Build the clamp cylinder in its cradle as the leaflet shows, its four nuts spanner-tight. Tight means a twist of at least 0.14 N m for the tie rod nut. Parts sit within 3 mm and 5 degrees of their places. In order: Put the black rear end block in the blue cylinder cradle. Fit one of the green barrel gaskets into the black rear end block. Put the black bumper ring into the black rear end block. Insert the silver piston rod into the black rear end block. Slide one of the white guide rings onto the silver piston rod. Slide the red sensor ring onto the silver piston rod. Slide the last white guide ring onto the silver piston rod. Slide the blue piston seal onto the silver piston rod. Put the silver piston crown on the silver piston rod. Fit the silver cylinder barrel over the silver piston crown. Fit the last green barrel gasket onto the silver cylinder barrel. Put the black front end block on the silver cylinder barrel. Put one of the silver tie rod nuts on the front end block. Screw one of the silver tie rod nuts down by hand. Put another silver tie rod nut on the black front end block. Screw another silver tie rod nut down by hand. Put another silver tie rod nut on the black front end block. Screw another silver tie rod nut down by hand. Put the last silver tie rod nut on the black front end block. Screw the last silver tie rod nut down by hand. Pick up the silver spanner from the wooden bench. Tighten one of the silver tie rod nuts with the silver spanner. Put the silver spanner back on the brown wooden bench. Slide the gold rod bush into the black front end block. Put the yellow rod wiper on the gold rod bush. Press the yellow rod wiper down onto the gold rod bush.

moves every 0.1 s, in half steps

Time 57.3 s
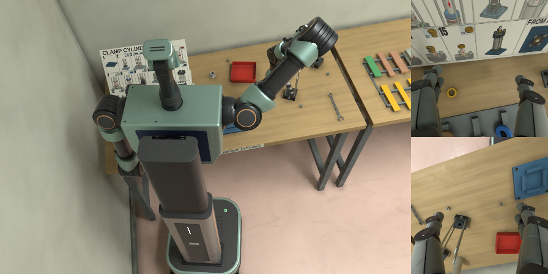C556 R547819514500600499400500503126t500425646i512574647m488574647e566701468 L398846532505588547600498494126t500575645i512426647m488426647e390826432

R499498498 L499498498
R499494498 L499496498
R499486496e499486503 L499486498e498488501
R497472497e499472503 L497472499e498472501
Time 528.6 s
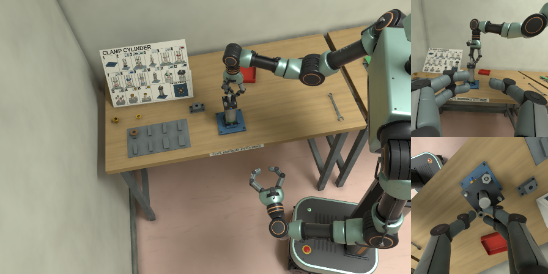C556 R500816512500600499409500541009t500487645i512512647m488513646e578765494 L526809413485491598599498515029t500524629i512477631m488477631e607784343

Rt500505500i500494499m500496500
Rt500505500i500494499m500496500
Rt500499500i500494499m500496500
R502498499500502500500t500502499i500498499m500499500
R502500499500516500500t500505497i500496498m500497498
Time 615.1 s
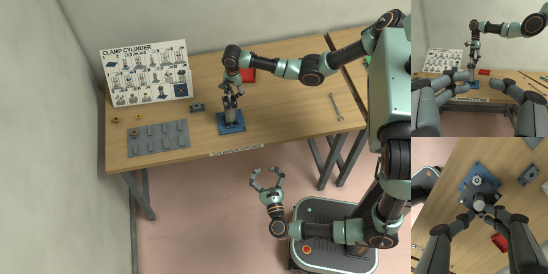C556 R500817512500600500421500561015t500484646i512516647m488515647e577765493 L526809413485491598599498515029t500524629i512477631m488477631e607784343

Rt500506500i500494500m500495500
R503498501t500506500i500494500m500495500
Rt500506500i500494500m500495500
Rt500501500i500494500m500500499
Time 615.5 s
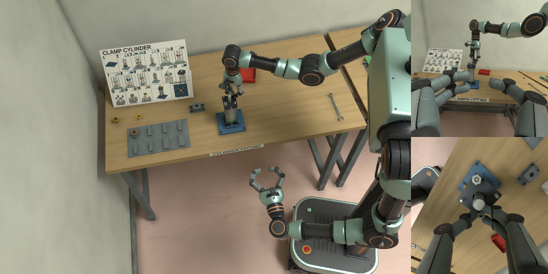C556 R500817512500600500421500561005t500489646i512509647m488511647e577765493 L526809413485491598599498515029t500524629i512477631m488477631e608784343

R502498499501510502500t500503498i500499499m500498499
R502498499501526502500t500506497i500498498m500496498
R502498499500552500500t500509496i500497498m500494498
R500498500500572500500
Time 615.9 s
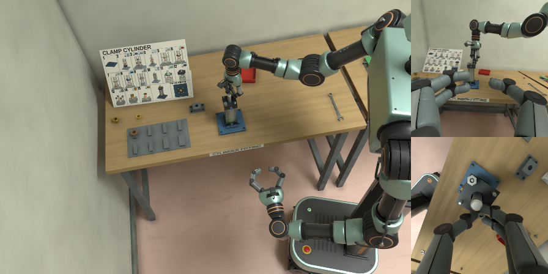C556 R500817512499600500429500571003t500489646i512508646m488511646e577765493 L526809413485491598599498515029t500524629i512477631m488477631e607784343

R500498500500582500500t500507497
R500498500500578500500t500507497
R500498500500560500500
R500498500501538502500t500505498m500496499
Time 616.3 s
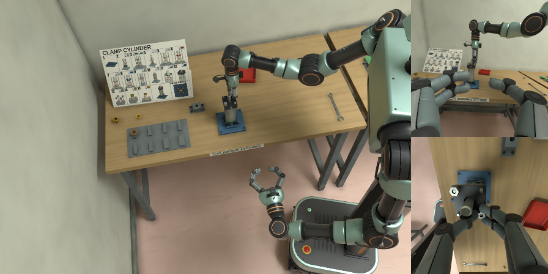C556 R499817513500600500481500598002t500490646i512508646m488510646e576764493 L526809413485491598599498515029t500524629i512477631m488477631e607784343

R502498499501520502500t500502500i500499500m500499500
Rt500499500i500501500m500501500
Rt500498500i500502500m500502500
Rt500497500i500504500m500503500
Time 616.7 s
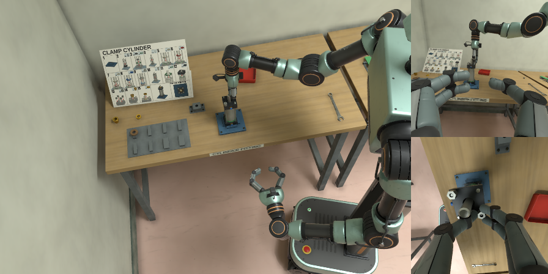C556 R498817513499600500490499600005t500488646i512509647m488511647e577764493 L526809413485491598599498515029t500524629i512477631m488477631e607784343

Rt500496500i500505500m500505500
Ri500505500
Rt500497500i500504500
Rm500499500
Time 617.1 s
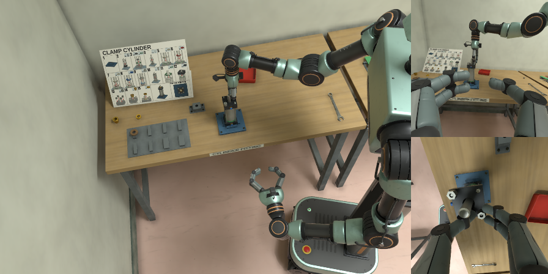C556 R498817513499600500490499599013t500485646i512513647m488516647e577764493 L526809413485491598599498515029t500524629i512477631m488477631e607784343

Rt500499499m500499500
R503498501500498500500
R503498501500486500500
R502496499500466500500
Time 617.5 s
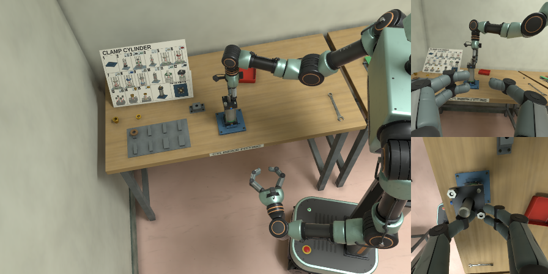C556 R498817513499600500483500599014t500484645i512515647m488515647e577764493 L526809413485491598599498515029t500524629i512477631m488477631e608784343

R504496499500436500500
R504498499500410500500
R504500501500398500500
R505500502500400500500
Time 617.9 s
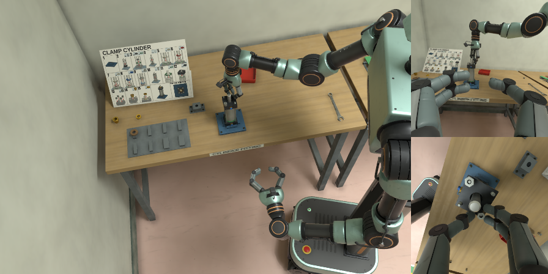C556 R499817512499600500427500569014t500484645i512515647m488515647e577765493 L526809413485491598599498515029t500524629i512477631m488477631e608784343

R505498502500422500500
R504498501500448500500
R504498499500474500500
R502498499
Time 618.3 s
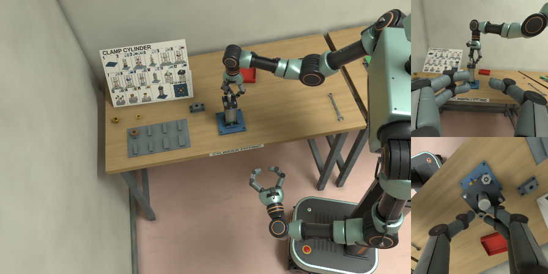C556 R500817512499600500409500541014t500484645i512515647m488515647e577765493 L526809413485491598599498515029t500524629i512477631m488477631e607784343

hold
Rt500503500i500496500m500496500
Rt500504500i500495500m500495500
Rt500504500i500495500m500495500
Rt500504500i500495500m500495500
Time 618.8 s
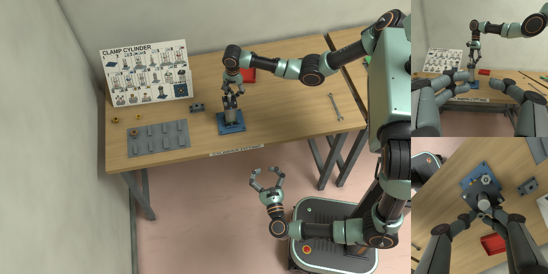C556 R500817512500600500409500541008t500486645i512512647m488512647e577765493 L526809413485491598599498515029t500524629i512477631m488477631e607784343

Rt500504500i500495500m500494500
Rt500499500i500495500m500499500
R502498499500502500500t500502499i500499499m500498498
R502498499500516500500t500505497i500498498m500495497
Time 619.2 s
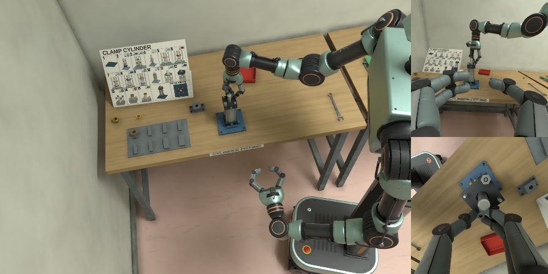C556 R500817512500600500409500542004t500488645i512507647m488509647e577765493 L526809413485491598599498515029t500524629i512477631m488477631e607784343

R501496497500534500500t500509497i500495497m500492497
R501496497500564500500t500506499i500497499m500495499
R501496497500590500500t500505499
R499496498500604500500t500505498i500497499m500495498
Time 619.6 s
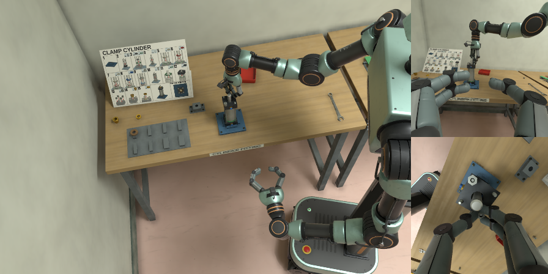C556 R499817512500600500434500575000t500490645i512506646m488508647e577765493 L526809413485491598599498515029t500524629i512477631m488477631e607784343

R499496498500602500500m500494498
R500496500501580502500t500507497i500496498m500493497
R503496501501550502500t500505498i500497499m500495498
R503496501500526500500t500502499i500499499m500498499
